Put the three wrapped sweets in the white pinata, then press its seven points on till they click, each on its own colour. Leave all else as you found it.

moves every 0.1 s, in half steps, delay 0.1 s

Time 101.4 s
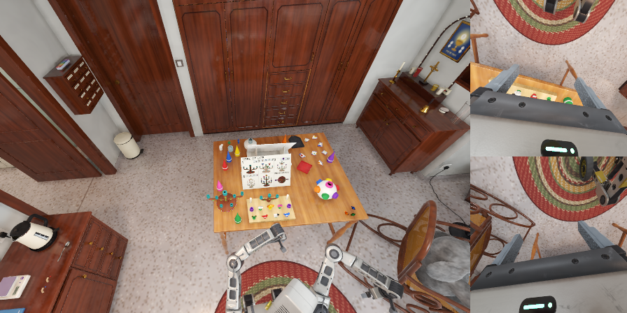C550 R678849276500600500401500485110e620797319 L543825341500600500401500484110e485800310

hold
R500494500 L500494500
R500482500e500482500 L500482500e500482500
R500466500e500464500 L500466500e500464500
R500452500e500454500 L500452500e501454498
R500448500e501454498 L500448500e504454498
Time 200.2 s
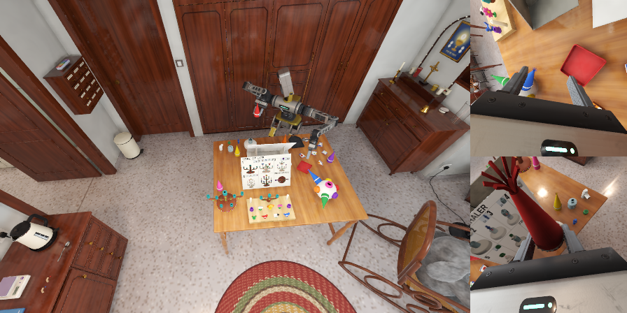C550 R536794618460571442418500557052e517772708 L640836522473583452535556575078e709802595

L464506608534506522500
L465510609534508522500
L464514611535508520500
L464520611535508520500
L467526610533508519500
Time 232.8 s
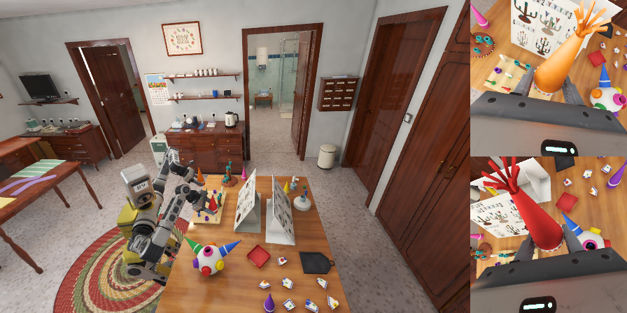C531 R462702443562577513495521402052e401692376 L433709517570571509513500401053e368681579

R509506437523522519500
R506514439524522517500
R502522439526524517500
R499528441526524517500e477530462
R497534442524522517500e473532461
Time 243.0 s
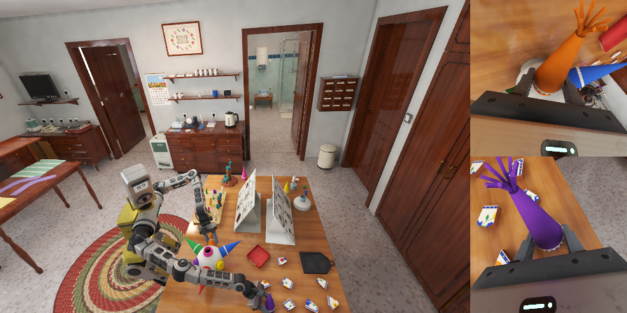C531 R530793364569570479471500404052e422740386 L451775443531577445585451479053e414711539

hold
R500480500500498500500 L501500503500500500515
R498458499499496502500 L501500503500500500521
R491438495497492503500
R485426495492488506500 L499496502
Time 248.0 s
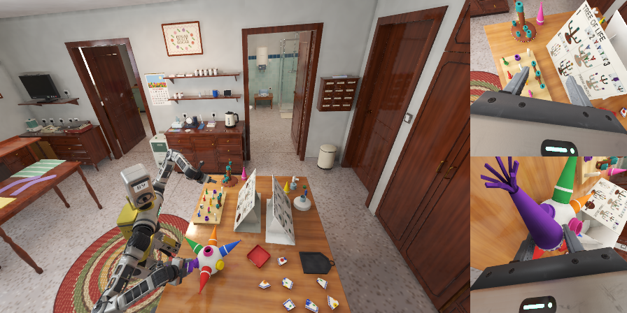C531 R425758401534570563514430570052e343749349 L448709523543571556579500438074e381671551

R469554534498474482500
R483544530499480485500e482518511
R496534524498486489500e496512505
R505520517498492495500
R507510509
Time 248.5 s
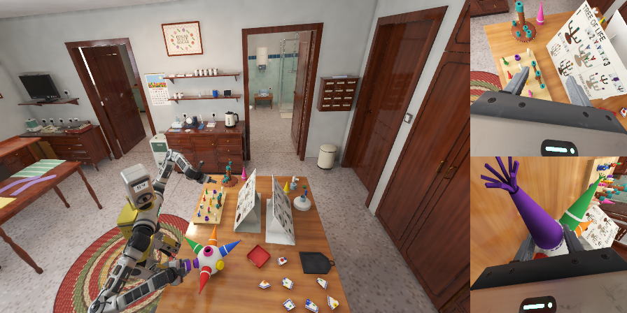C531 R419771410530566569487431572052e336753352 L448709523543571556579500438074e381671551

R508504503500498500500 L500500500
hold
R500500500
hold
hold
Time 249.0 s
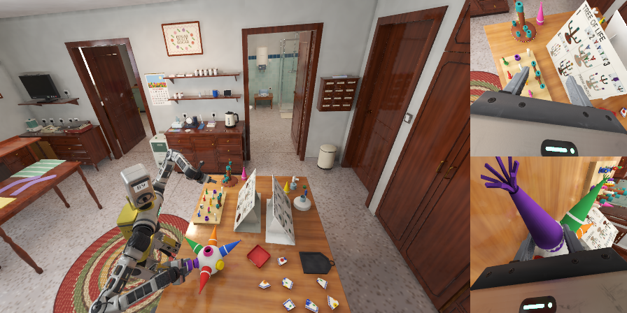C531 R420772410529566569486431571052e337753352 L448709523543571556579500438074e381671551

hold
R504502501500502500500
R507504505
R513504506500502500500
R516504508
R518506508
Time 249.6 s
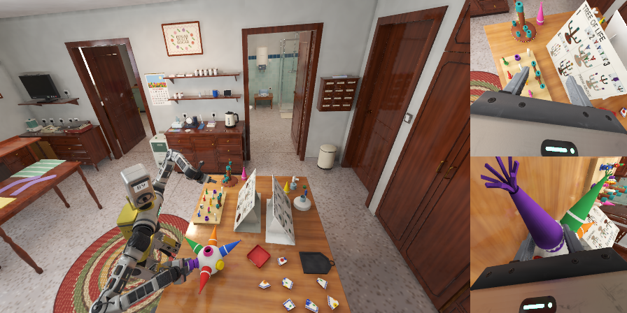C531 R423773412530566569487431572052e339752351 L448709523543571556579500438074e381671551

R518506508
R519506507
R520504509
R514504507
R509502503
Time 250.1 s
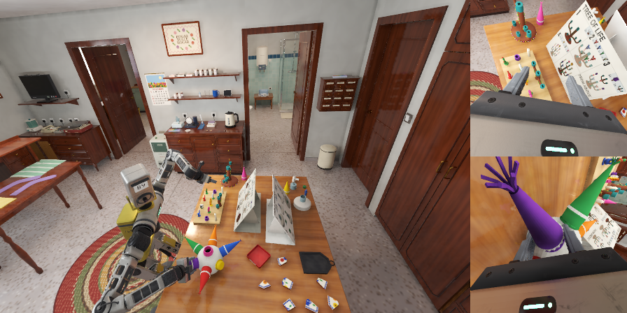C531 R427774414530566569487431572052e344749349 L448709523543571556579500438074e381671551

R504502501
R498502499
R494500498
R491500495
hold
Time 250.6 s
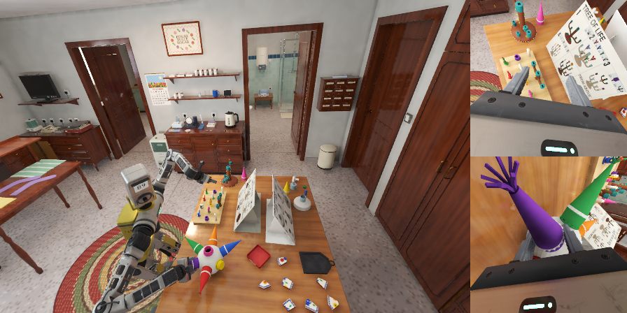C531 R427774413530566569488431572052e344749349 L448709523543571556579500439074e381671551

hold
hold
R498500499500500500515
R498500499500500500511
hold
hold
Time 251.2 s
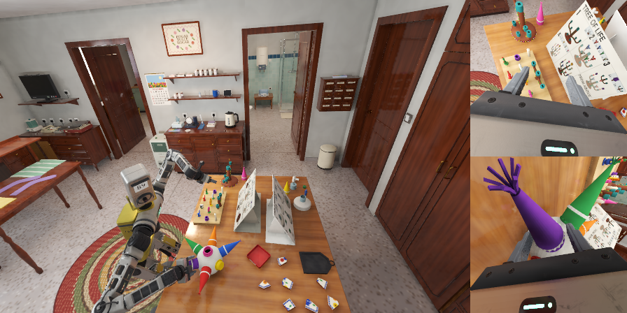C531 R426774413530566569488431572063e343749349 L448709523543571556579500438074e381671551

R500498500500500500511
hold
hold
hold
R499498497
R494492492
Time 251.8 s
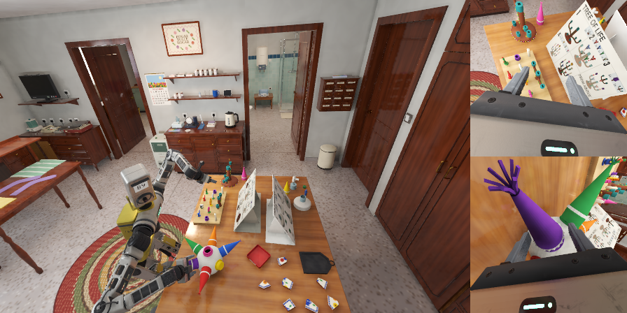C531 R426774413530566569488431572074e343749349 L448709523543571556579500438074e381671551

R489482482e485514506
R488470473e487514506
R493458470e495508502
R509446475498502499500e518494496
R528436486e544476488
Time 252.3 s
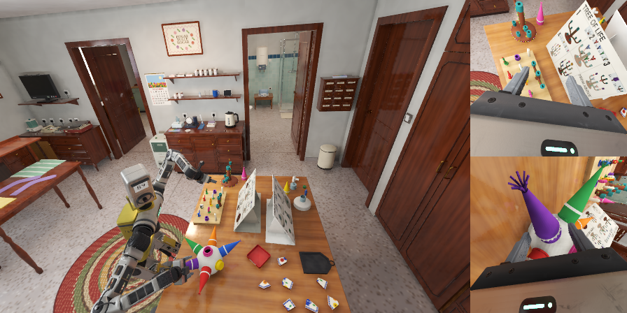C531 R424766407530566568488431572074e342751350 L448709523543571556579500438074e381671551

R550432503497502501500e568456481
R564428518497502501500e584442483
R567424532
R565422539498502499500
R558422548
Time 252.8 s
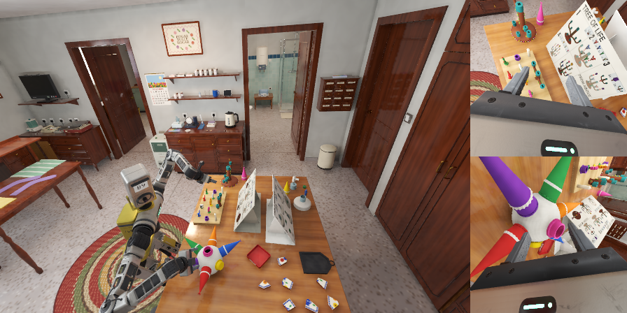C531 R439747410531568566489433574074e364735346 L448709523543571556579500438074e381671551

R551422554
R545422560501500496500
R541424565
R533426571
R527428575e555432536
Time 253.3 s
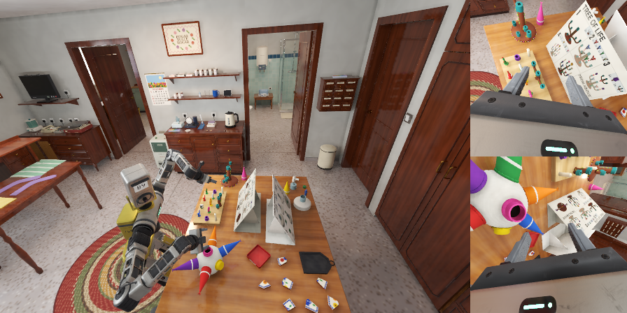C531 R451726426532568566489434574074e383718352 L448709523543571556579500438074e381671551

R521430579e549434540
R516432582503500499500e546436545
R508434587e542442549
R501438587503498499500e537444551
R498448580502498501500e530452548
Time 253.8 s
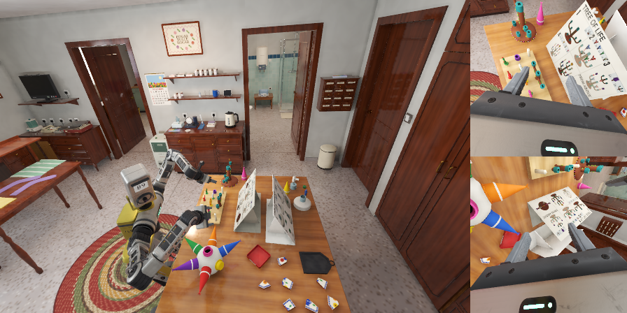C531 R456708448532567567488433573074e395701365 L448709523543571556579500439074e381671551

R498458567502498501500e523460544
R496470547e514472532
R498480531503498499500e508484520
R499490516
hold
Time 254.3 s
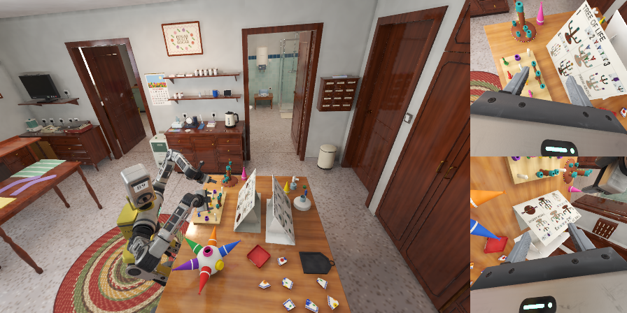C531 R455699462530566568487432572074e399694373 L448709523543571556579500438074e381671551

hold
hold
B498500501
B491500504
B481500508
B470500512
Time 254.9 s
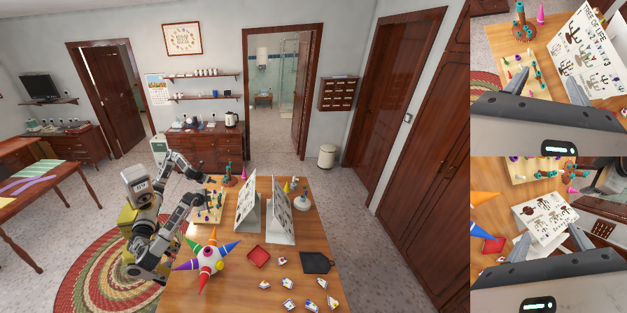C531 R454699463530566569487432572074e398694373 L447710524543571556579500439074e380671551

B461499516
B453499520
B446499523
B439499526
L497498501 B435498528
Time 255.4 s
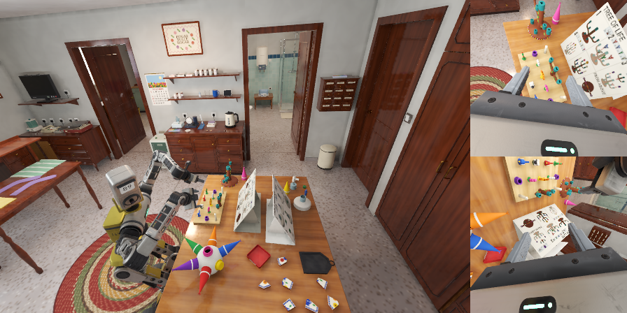C531 R430699467525566571482432571074e378694374 L418710528539571559583500445074e345671549

B432498529
R500500500 B431498529
B431498529
B433498529
B436499527
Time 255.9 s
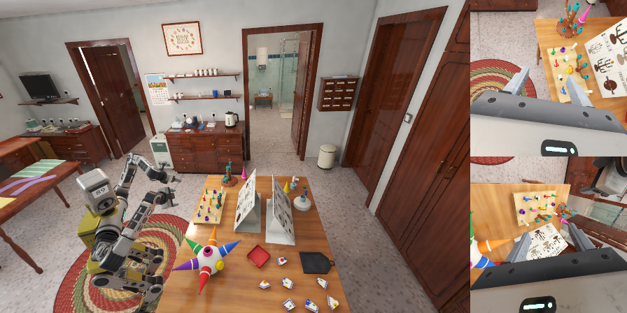C531 R397699471518566573475432568074e358694373 L380709530533571562588500453074e309671545

L500502500500498500500 B440499525
B446499523
L503500499 B453499520
B462499517
R503502499 B471499513
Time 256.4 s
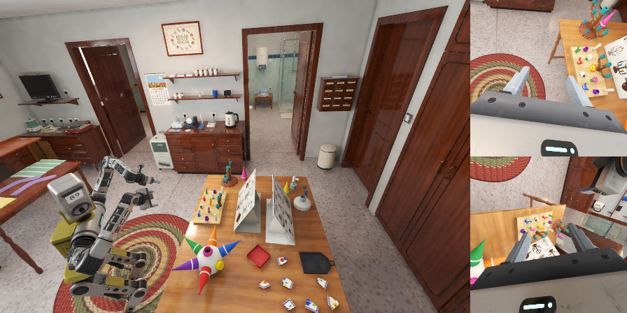C531 R366699471511566574469432566074e336694370 L344709528527571565593500462074e272671537

B480500508
B490500504
L502502501 B500500503
B508500507
B514500513
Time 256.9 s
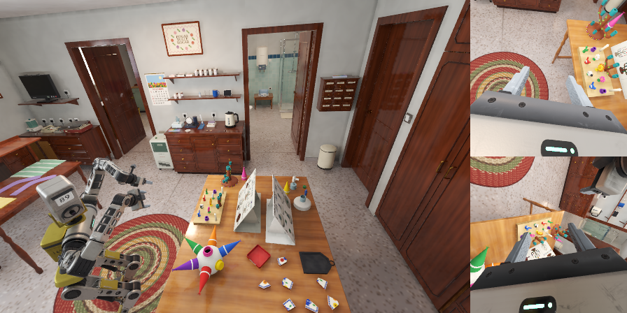C531 R358699471509566575466432565074e332694369 L333709527525571566594500465074e262671534

B519501520
R499500502 B525501527
B531501533
B537501538
R501500503 L499500502 B543502544
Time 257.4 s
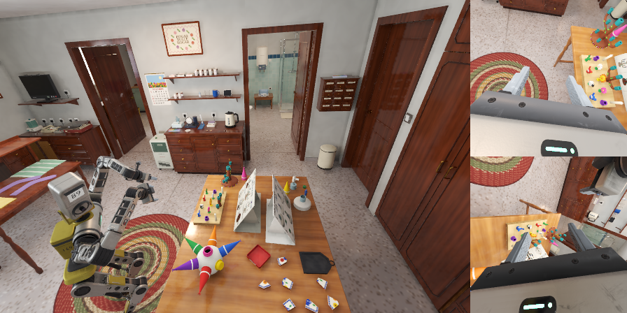C531 R367699488502566575461432561074e353694386 L337709541518571568597500474074e266671542

B548502549
B552502554
B556503558
B560504563
B564504566
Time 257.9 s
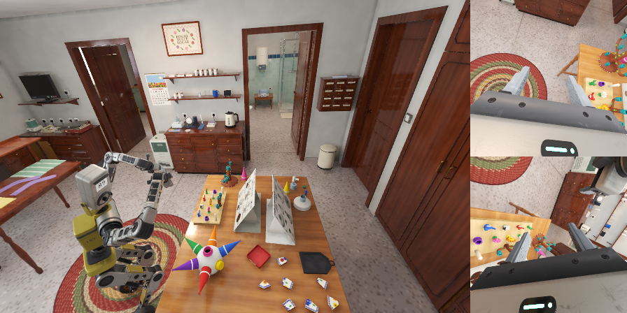C531 R379699521489566574451432554074e380694415 L341709568506571570600500491074e270671556

B567504569
B570504572
R499500502 B572505574
B573505575
B573506576
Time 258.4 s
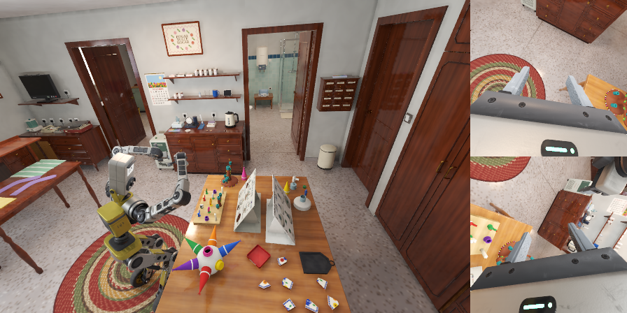C531 R387699579468566568437432537074e420694485 L336709613486571569598500520074e271671583

B574506577
L497500501 B574505577
B573505576
B572505574
B571505573
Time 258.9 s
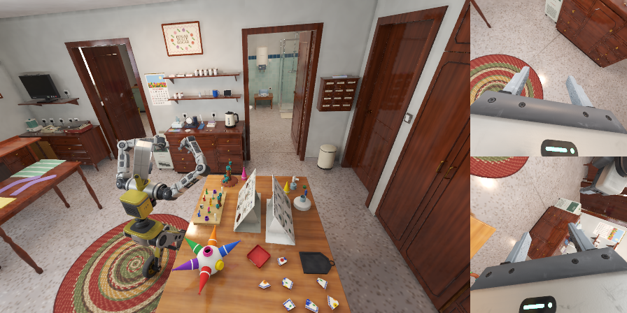C531 R377699636450566556429432518074e436694555 L318709655467571562588500547074e265671607

B568504571
B565504568
R499500497500500500500 B562504564
B558503560
R500500500 B554502556
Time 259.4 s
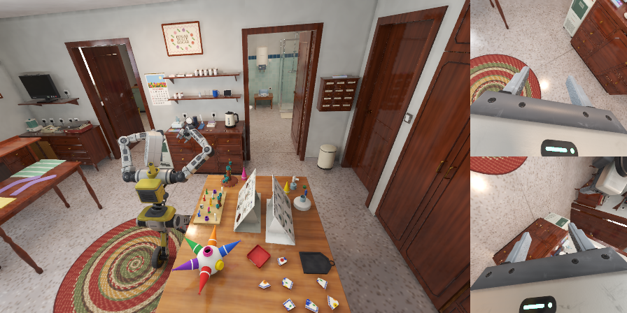C531 R355699682438566542427432500074e433694617 L294709686452571552574500568074e254671626

B550502551
B545502546
L500500500 B539502541
B534501535
B528501529
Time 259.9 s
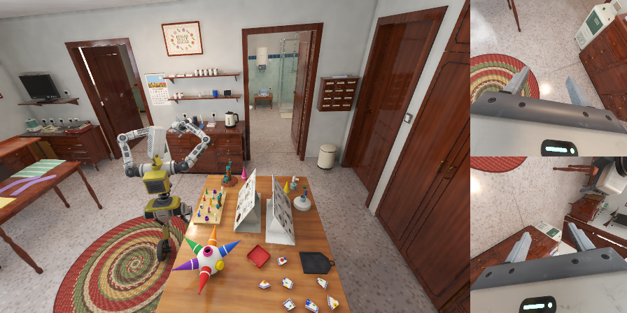C531 R335699709432566531428432488074e424694652 L274709702445571543562500579074e246672635

R503500499 L503500499 B522500523
B516500516
L503498499 B510500510
hold
hold
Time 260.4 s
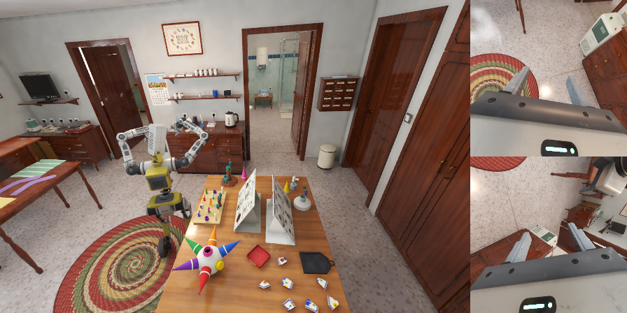C531 R324699720430566525429432482074e418694671 L264709709441571539555500583074e242671640

hold
hold
hold
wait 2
B501500499
B504500496
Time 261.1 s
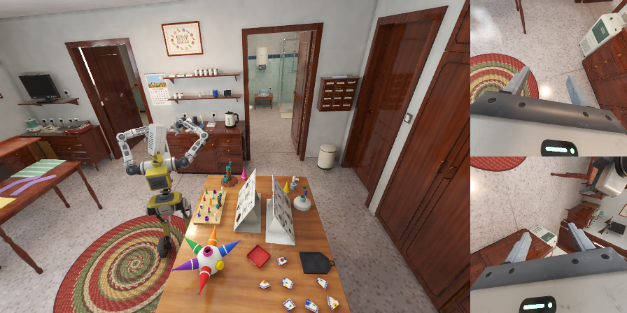C531 R324699720430566525429432482074e418694670 L264709709441571539555500583074e242671640

B508500492
B513500487
B517500483
B521500479
B525499475
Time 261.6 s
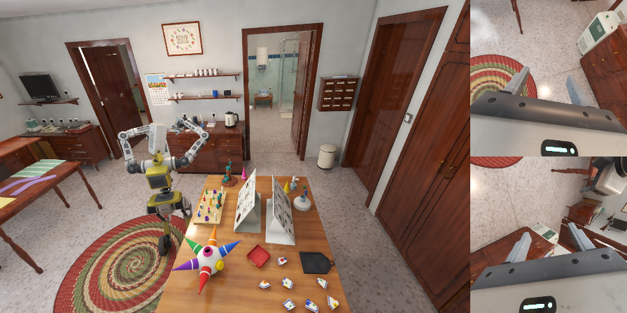C531 R328699724431566528429432485074e419694672 L267709716443571541558500581074e242671648

R502500501 B529499470
B532499466
L502500501 B536499463
L502500501 B540498460
B544498456
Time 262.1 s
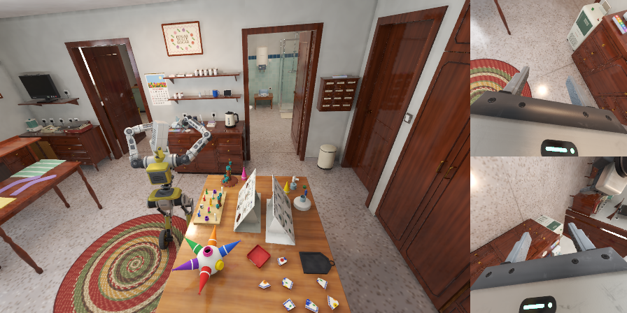C531 R340699739434566536427432493074e425694676 L278709737448571547567500574074e246671673

B547498452
B550498448
B553497445
B556497443
B559497440
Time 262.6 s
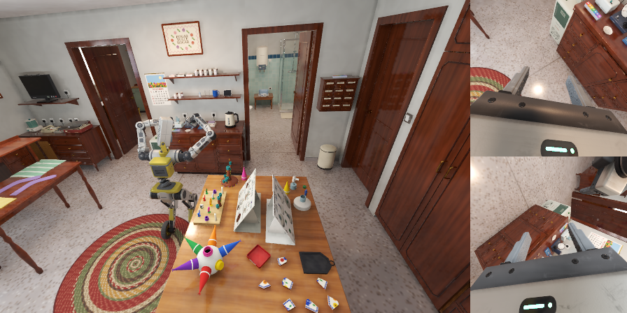C531 R365699761443566549427432508074e436694682 L304709771459571557581500559074e262671719

B561497437
L502500501 B564496435
B566496432
B568495430
B570495428
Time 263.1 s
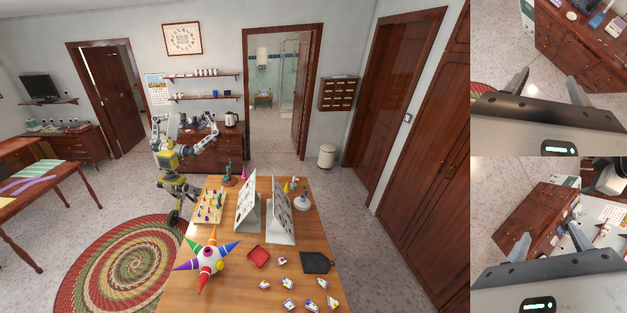C531 R395699778455566560431432523074e447694686 L339709801472571565592500540074e283671756

R503500499 B572495427
B573495425
B574495424
B575495423
B576495423
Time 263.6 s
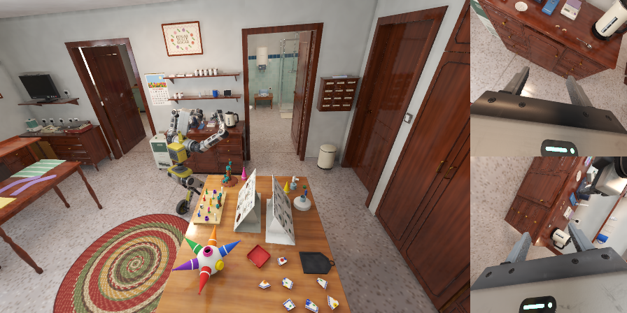C531 R439699789473566570440432541074e463694687 L391709828490571570599500514074e325672799

B576494422
B576494421
B576494421
B577495422
B576495422
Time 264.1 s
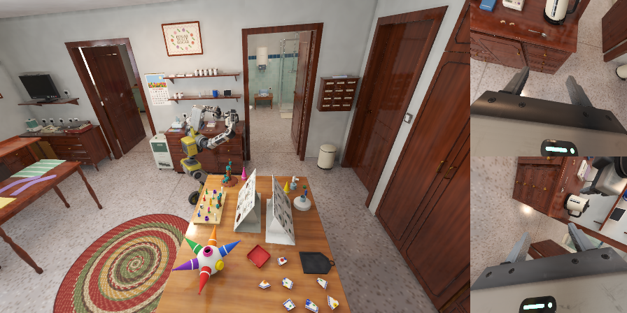C531 R486699788494566575455432557074e480694683 L451709838511571570599500484074e380671830

B576495422
B575495423
B574495425
B572495426
B570495427
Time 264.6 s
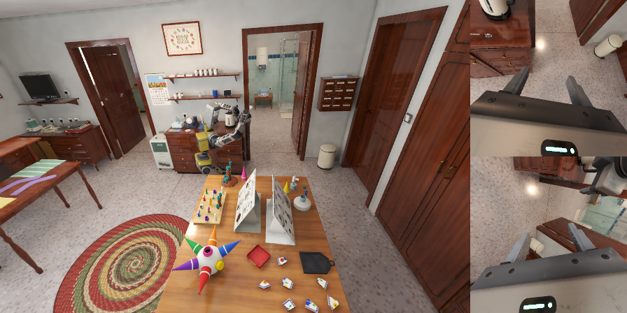C531 R531699774516566573473432568074e495694675 L512709832530571564590500457074e441671845

B569495429
B567496432
B565496434
B563496436
R498500499 B560497438
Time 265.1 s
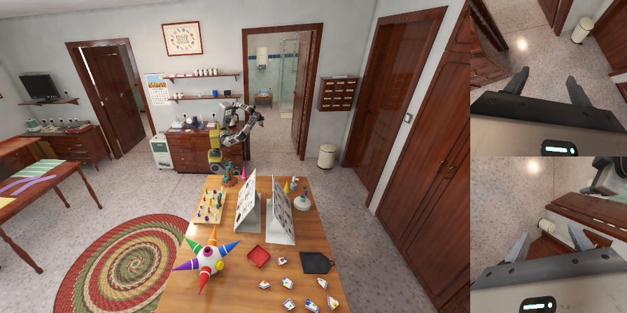C531 R569699747536566566493432573074e507694661 L567709809547571552574500433074e508671840

B557497441
B555497444
B552498447
B549498450
B545498453
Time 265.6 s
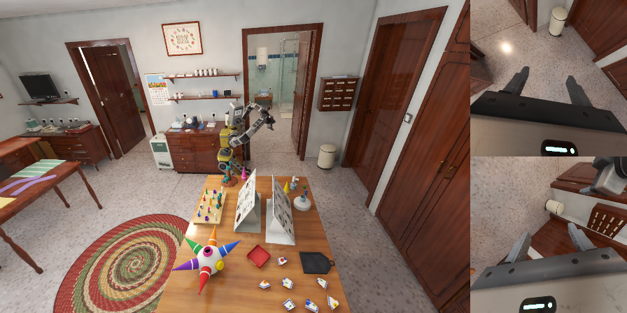C531 R590699724548566558507432573074e512694653 L600709784556571542560500420074e543671828

B542498457
R500500500 B538499461
L499500502 B534499465
B530499469
B527499473
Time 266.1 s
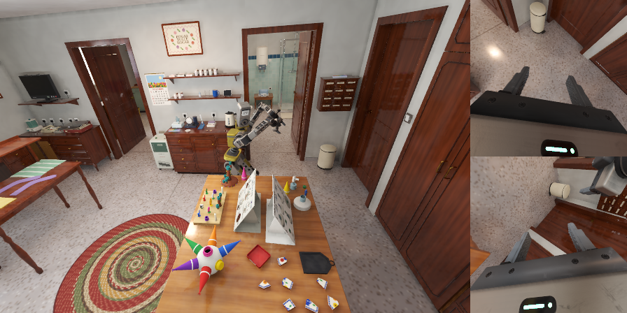C531 R604699701557566549519432570074e515694643 L624709759563571532546500411074e577672810

B523500476
L499500502 B519500480
B515500485
R499500502 B511500490
R501500503 B506500494
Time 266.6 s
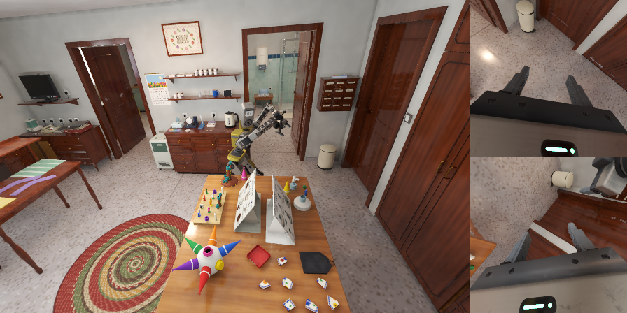C531 R609699690560566545524432569074e516694640 L633709747565571528539500408074e588671803

B502500496
B502500492
B505500482
B509500470
R499500497 B513499459
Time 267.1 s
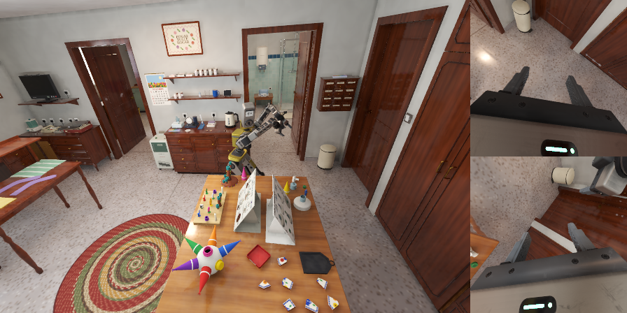C531 R608699685562566542527432568074e512694638 L635709740566571524535500406074e594671797

R499500497 L501500498 B516499448
B518499439
B520499432
R498500499 B522499427
L499500497 B523499423
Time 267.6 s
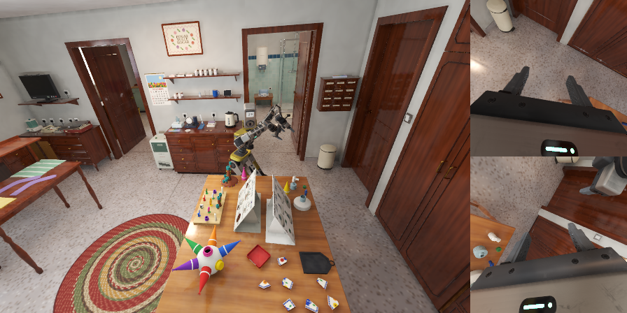C531 R600699664569566530539432561074e498694637 L636709714569571512517500401074e606672779

B523498421
B523498421
B522498424
B521499428
B519499434
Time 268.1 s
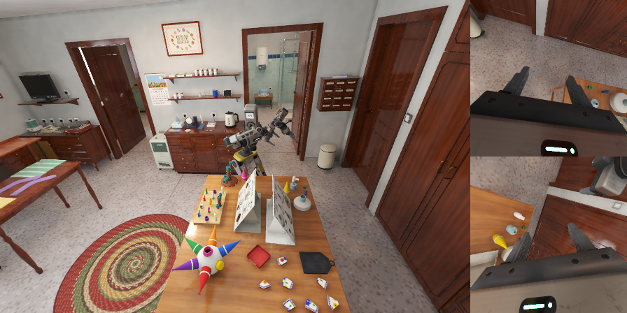C531 R580699637574566509555432547074e474694640 L629709673570571491488500401074e618672745

B517499442
B514499451
L501500503 B511499461
R502500501 B508500473
B505500485
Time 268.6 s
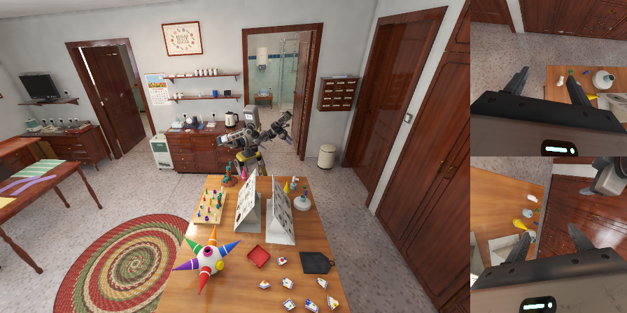C531 R560699621575566492564431534074e457694647 L616709646567571477467500406074e621672717

R504500501 L504500501
hold
hold
hold
hold
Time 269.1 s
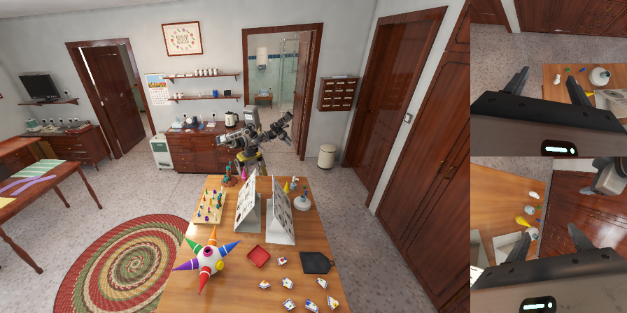C531 R559699620574566491565432533074e457694647 L615709645566571475465500406074e621672716

L487510494500508500500
L475522487500518500504
L462530481500528500500
L455536478500532500500
L448540478500536500500
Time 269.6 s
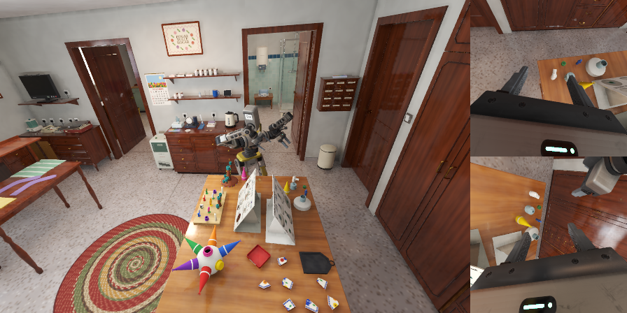C531 R559699620574566491565432533074e457694647 L608715641561571464449500414078e622673715

L445542477500536500500
L442542478500538500500
L440542479500538500500
L439542481500538500500
L436542482500538500500
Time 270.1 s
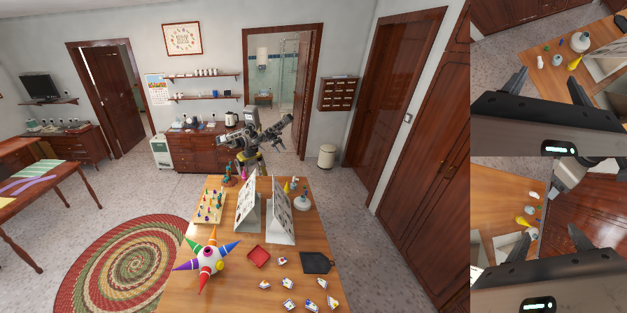C531 R559699620574566491565432533074e457694647 L592727635545571445423501436078e623676710

L436542484499538502500e496510482
L435542486499536502500
L434542490500536500500
L431542491500538500500
L431542493500538500500
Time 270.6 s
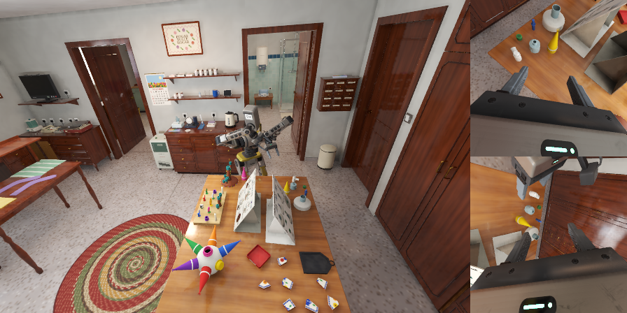C531 R559699620574566491565432533074e457694647 L576737632526571434407500463078e621678705

L432542495500538500500
L430542499499538502500
L430542501497538501500e487518476
L429542503498538499500e483516475
L429542503500536500500e485522471
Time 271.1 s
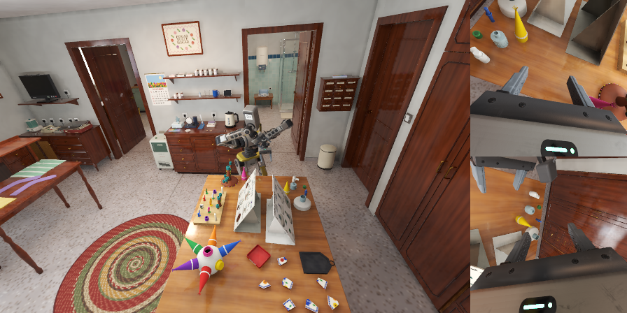C531 R559699620574566491565432533074e457694647 L555749632500570428400501501078e618685697

L430540505499536502500e487526470
L429542509499538502500e486528472
L430542512500538500500e484528473
L432542514500538500500e482530473
L431540516500538500500e482530473
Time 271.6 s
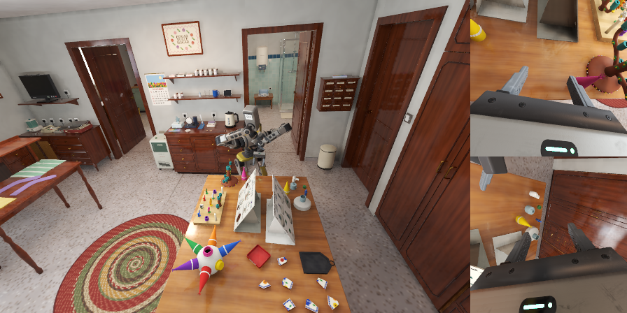C531 R559699620574566491565432533074e457694647 L538759634478570432405500531078e614690691

L432540519499538502500e482532473
L433542521499536502500e479532474
L435542522500536500500
L440544519500534500500
L446544515500530500500
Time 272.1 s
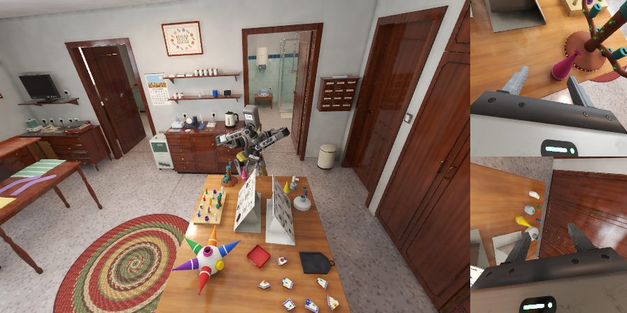C531 R559699620574566491565432533074e457694647 L519772639454570445423500564078e607701682

L458542511499522502500
L469538504499514502500
L482528498500508500500e482518490
L491520497
L497508497
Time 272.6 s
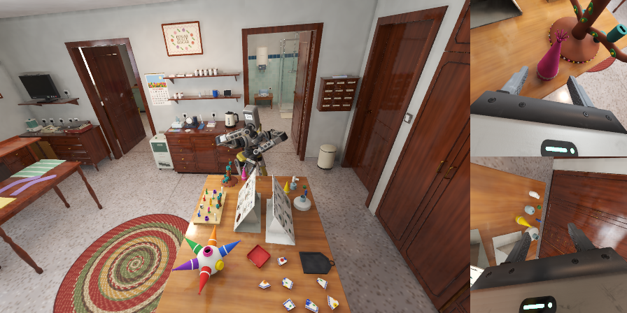C531 R559699620574566491565432533074e457694647 L512781640448569451432500573078e602708678

hold
hold
L500500500
L498502499
L494512494
L489522488
